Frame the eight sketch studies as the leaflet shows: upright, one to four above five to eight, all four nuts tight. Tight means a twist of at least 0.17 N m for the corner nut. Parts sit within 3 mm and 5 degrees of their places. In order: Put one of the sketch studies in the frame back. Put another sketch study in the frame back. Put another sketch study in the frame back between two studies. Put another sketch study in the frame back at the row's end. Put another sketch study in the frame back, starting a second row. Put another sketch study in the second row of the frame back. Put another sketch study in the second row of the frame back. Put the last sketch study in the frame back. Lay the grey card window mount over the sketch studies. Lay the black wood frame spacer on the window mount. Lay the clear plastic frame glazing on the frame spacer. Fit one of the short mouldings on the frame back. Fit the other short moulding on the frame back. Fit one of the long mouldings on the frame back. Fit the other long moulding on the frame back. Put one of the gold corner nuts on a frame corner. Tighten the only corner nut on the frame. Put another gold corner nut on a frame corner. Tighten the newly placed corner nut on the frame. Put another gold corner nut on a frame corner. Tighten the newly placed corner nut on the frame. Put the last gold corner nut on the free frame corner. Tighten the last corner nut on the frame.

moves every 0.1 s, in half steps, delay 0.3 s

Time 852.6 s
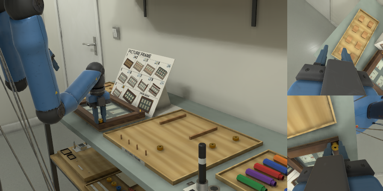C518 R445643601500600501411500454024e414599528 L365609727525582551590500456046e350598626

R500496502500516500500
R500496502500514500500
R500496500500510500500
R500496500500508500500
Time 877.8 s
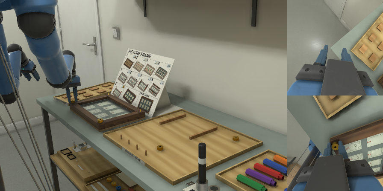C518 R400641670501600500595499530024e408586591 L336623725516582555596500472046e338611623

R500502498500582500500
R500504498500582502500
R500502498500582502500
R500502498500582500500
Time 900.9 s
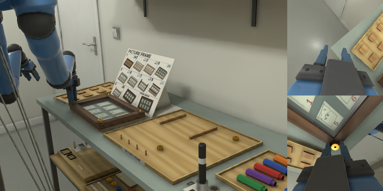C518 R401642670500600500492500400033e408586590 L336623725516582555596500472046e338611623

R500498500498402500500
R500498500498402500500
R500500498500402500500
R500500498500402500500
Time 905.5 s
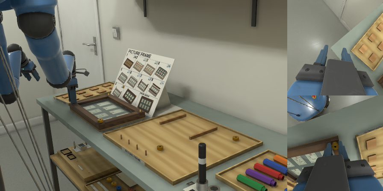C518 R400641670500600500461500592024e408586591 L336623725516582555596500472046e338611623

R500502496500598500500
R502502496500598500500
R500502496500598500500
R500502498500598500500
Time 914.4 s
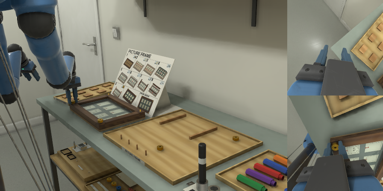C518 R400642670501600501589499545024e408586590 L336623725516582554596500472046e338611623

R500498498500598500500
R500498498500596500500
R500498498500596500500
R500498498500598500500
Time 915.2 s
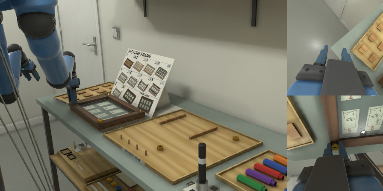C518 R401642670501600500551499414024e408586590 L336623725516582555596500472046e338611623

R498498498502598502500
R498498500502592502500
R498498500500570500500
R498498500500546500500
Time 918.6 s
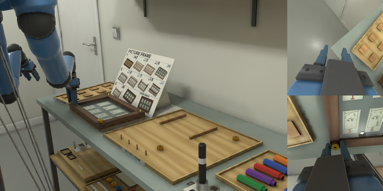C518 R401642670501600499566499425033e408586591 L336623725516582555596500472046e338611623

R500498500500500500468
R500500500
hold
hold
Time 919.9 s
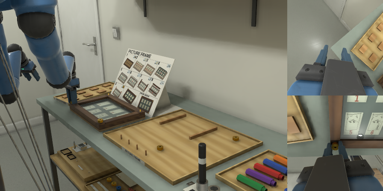C518 R400643670501600500568499427024e408586590 L336623725516582555596500472046e338611623

R502500498500508500500
R502500498500508500500
R502500498500506500500
R502500498500506500500
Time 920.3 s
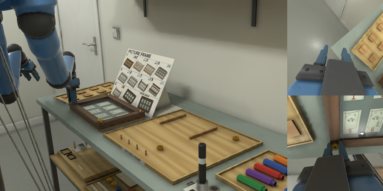C518 R400643670501600500563499422024e408586590 L336623725516582555596500472046e338611623

R502500498500506500500
R502500498500506500500
R502500498500506500500
R502500498500506500500
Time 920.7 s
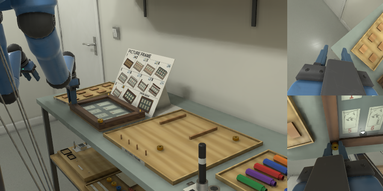C518 R400643670501600500560499420024e408586590 L336623725516582555596500472046e338611623

R502500498500508500500
R502500498500512500500
R502500498500516500500
R502500498500516500500
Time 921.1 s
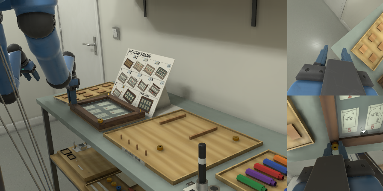C518 R400643670501600500557499418024e408586590 L336623725516582555596500472046e338611623

R502500498500516500500
R502500498500518500500
R502500498500518500500
R502500498500516498500
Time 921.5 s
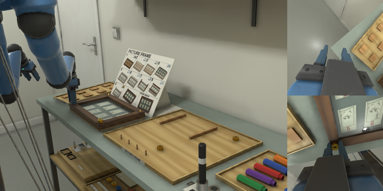C518 R400643670501600500549499413024e408586590 L336623725516582555596500472046e338611623

R502500498500516498500
R502500498500518500500
R502500498500518500500
R502500498500518500500
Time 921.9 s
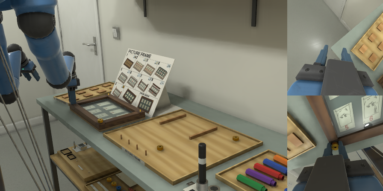C518 R400643670501600500538499408024e408586590 L336623725516582555596500472046e338611623

R500498498500518500500
R500498498500516500500
R500498498500516500500
R502498498500518500500
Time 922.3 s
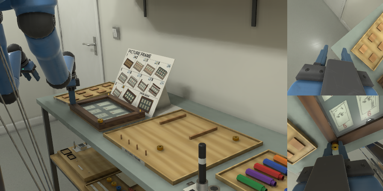C518 R400643670501600500526499404024e408586590 L336623725516582555596500472046e338611623

R502500498500518500500
R502500498500518500500
R502500498500518500500
R502500498500516500500
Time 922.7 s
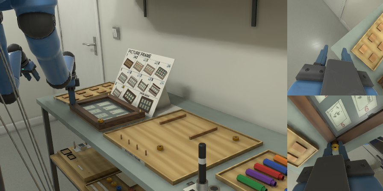C518 R400643670501600500515500401024e408586590 L336623725516582555596500472046e338611623

R502500498500516500500
R500500498500518500500
R500500498500518500500
R500498498498518500500
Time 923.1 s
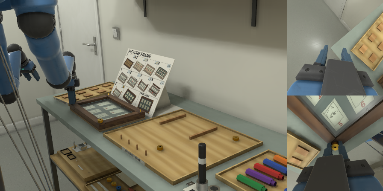C518 R400643670501600500503500400024e408586590 L336623725516582555596500472046e338611623

R500498498498518500500
R500500498500516500500
R500500498500516500500
R500500498500518500500
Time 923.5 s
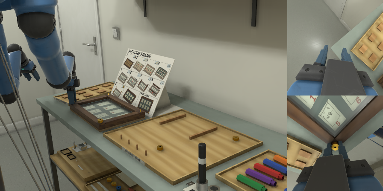C518 R400643670500600499491499400024e408586590 L336623725516582555596500472046e338611623

R500498498500518500500
R502498496500518500500
R502498496500518498500
R500498498500498500500
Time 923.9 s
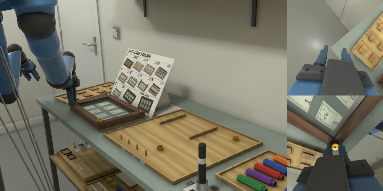C518 R400643670500600499479499402024e408586590 L336623725516582555596500472046e338611623

hold
hold
hold
hold
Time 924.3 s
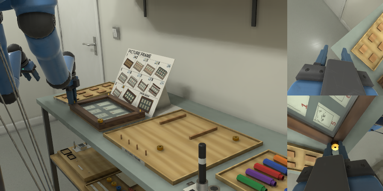C518 R400643670500600499472500404024e408586590 L336623725516582554596500472046e338611623

R500498498500498500514
hold
hold
hold
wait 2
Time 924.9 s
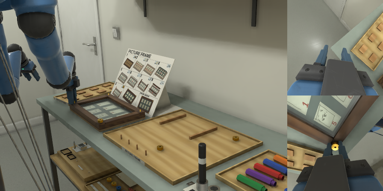C518 R400643670500600500474500403024e408586590 L336623725516582555596500472046e338611623

R500496502
R502482500
R508466495500498500500
R531472484500486500500
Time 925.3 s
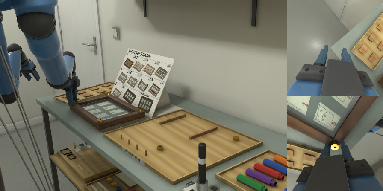C518 R400642669500600500474500403038e408586590 L336623725516582555596500472046e338611623

R554488474500472500500
R568500469500468500500
R570502467500468500500
R572502465498468500500
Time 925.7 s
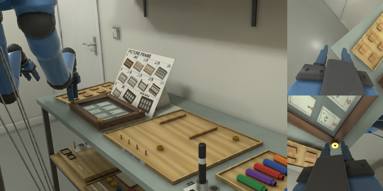C518 R403637668500600500479500402038e410588589 L336623725516582555596500472046e338611623

R576502466498468500500
R576502468500468500500
R572502469500466498500
R572502469500466498500
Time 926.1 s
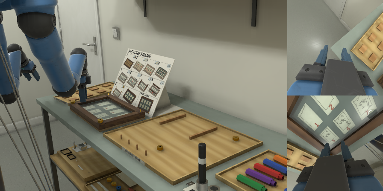C518 R419637661500600500504500400038e416594582 L336623725516582555596500472046e338611623

R574502468500468500500
R574502468500468500500
R572500467500468498500
R570500465498468498500
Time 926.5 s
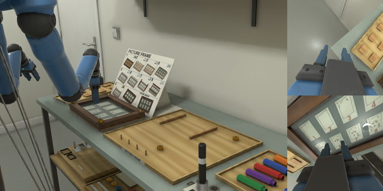C518 R435638653500600500530500404038e423597577 L336623725516582555596500472046e338611623

R567500463498468500500
R568498465500468500500
R568498467500468500500
R568498465500466500500
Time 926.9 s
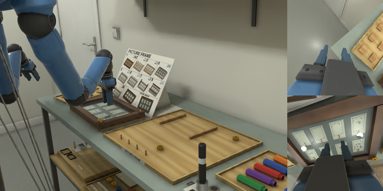C518 R451638646500600500552500415038e429600572 L336623725516582555596500472046e338611623

R569498461500466498500
R569496459500468498500
R571494457500468500500
R569494459500468500500
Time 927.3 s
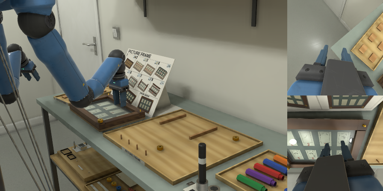C518 R467638638500600500572500431038e434601568 L336623725516582555596500472046e338611623

R567494461500468498500
R569498459498468498500
R571502459498468500500
R571502461500468500500
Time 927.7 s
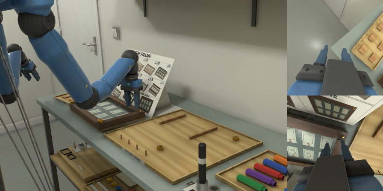C518 R482637628500600501587501451038e440601564 L336623725516582555596500472046e338611623

R571500463500466498500
R571498463500466498500
R569498461500468500500
R567500461500468500500
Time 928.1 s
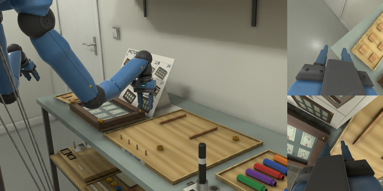C518 R498637619500600500597500474038e447600562 L336623725516582555596500472046e338611623

R567502461500468498500
R569504459500468498500
R567502463500468498500
R552500472500476500500
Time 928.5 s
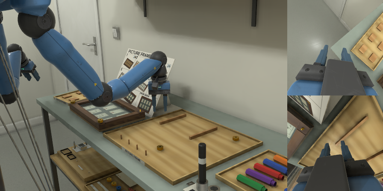C518 R513637611500600500600500500038e455597560 L336623725516582555596500472046e338611623

R535498479500484500500
R517498489500492498500
R504498496500498498500
hold
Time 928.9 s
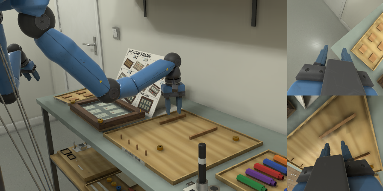C518 R527638602500600500598500522038e462593558 L336623725516582555596500472046e338611623

hold
hold
B500499500
B500497499
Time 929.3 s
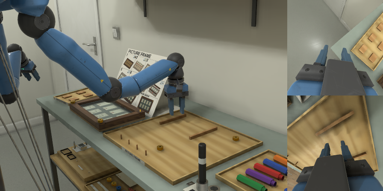C518 R529637601500600500597499526038e463592558 L336623725516582555596500472046e338611623

R500500500 B501495498
B501494497
B501493497
B501491496
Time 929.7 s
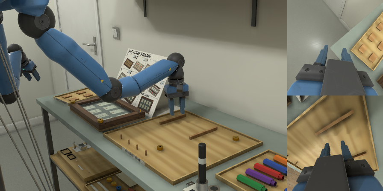C518 R530637600501600500597499525038e464592557 L337623724516582554596500472046e338611623

B501490496
B501490496
B501491496
B501492496
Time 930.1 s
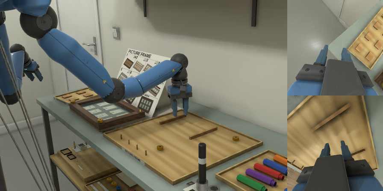C518 R533637596501600500597499524038e466592554 L342623722516582554596500471046e341611621

B501492497
B501493498
B501495498
hold
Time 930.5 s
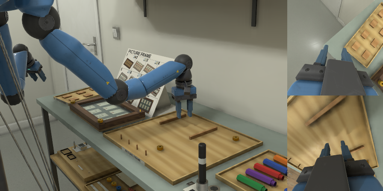C518 R537637591500600500597499523038e469592550 L347622720517582554595500470046e345611618

hold
hold
hold
hold
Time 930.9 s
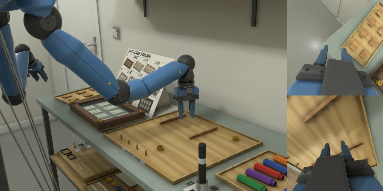C518 R539638589500600500597500523038e471592548 L349622719517582554595501469046e348611617

hold
hold
hold
hold
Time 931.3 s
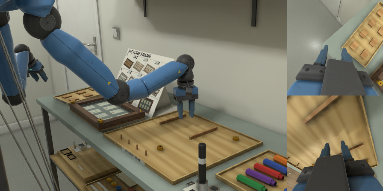C518 R538637590501600500597499523038e471592548 L349623719517582554595500469046e347611617

hold
hold
hold
hold
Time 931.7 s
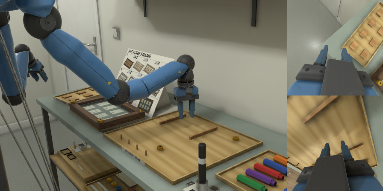C518 R539637590501600500597499523038e471592548 L349623719517582554595500469046e348611617

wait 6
B499494500
B496483500
B494472500
B492463500
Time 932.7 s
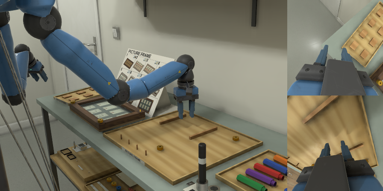C518 R539637590501600500597499523038e471592548 L349623719517582554595500469046e347611617

B491456500
B490452500
B490453500
B491456500
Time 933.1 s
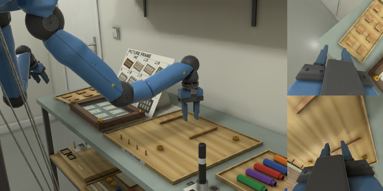C518 R544637580501600500597499523038e477592538 L354623710517583554595500469046e353611607

B492462500
B494471500
B496482500
B498492500
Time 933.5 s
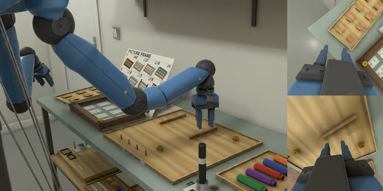C518 R555638561500600500597500523038e488592520 L365622690517582554595501469046e364611589

hold
hold
hold
hold
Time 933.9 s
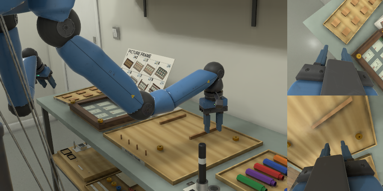C518 R560638552500600501597500523038e492592512 L370622682517582554595501469046e368611581

hold
hold
hold
hold
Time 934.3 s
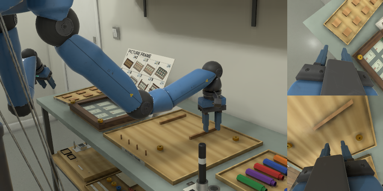C518 R559637554501600500597499523038e492592512 L369623683517582554595500469046e368611581

R516494503
R536488505
R553480506500502500500
R563478509
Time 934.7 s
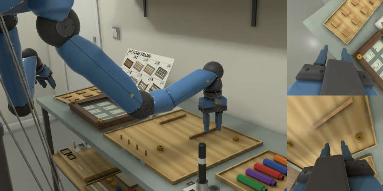C518 R559637553501600500597499523038e492592512 L370623683517582554595500469046e368611581

R571476511500502500500
R569476509500504500500
R555480506
R536486505
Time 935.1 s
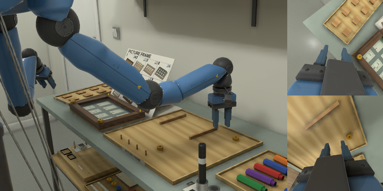C518 R570634555500600500598500522038e501583515 L370622683517582554595500469046e368611581

hold
R504498500
hold
hold
